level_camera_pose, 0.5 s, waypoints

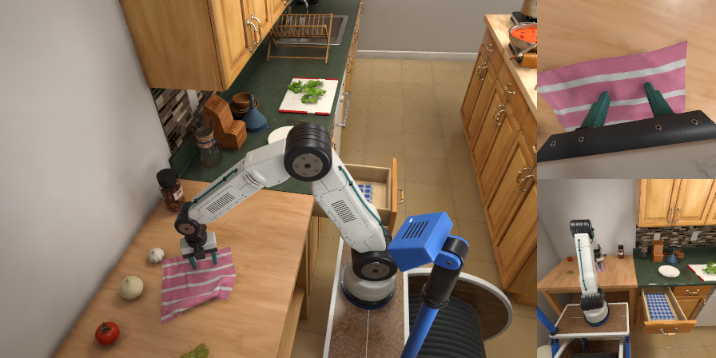R -298 992 712, -1 100 0, 98 1 21, 60. Camera 1924, -5 66 75, 100 8 0
R425748428499600500598501521060

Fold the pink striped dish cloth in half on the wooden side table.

R425750428
